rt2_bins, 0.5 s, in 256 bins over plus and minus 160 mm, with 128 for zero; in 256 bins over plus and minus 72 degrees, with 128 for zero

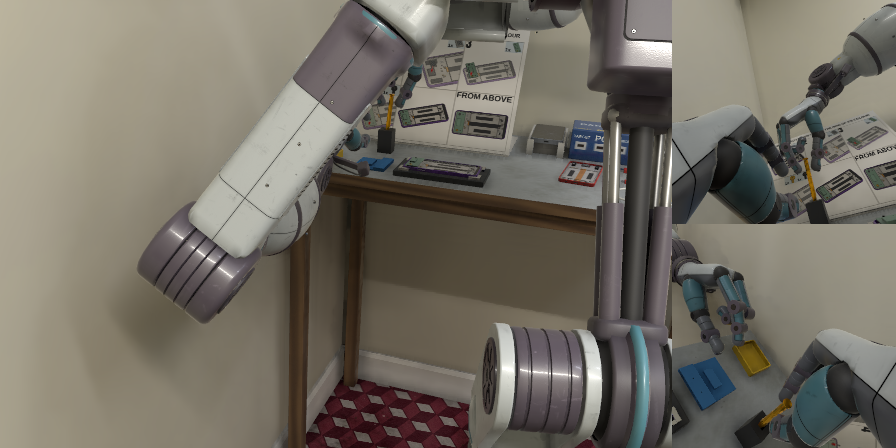R 740 318 943, 9 11 -99, -23 97 8, 8, tips 21 38 153, 24 78 155, 9 54 93. L 608 361 907, 88 -31 -36, -41 -10 -91, 12, tips 22 -35 154, 23 -82 155, 9 -54 92. Base. Camera -817 214 1254, 92 13 -37, 15 -99 3

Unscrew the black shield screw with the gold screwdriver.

0 128 128 128 128 127 128 251 128 133 128 128 125 128 128 128 128 128 128 128 128 128 128 228 128 128 128 128 128 128 128 128 128 128 128 128
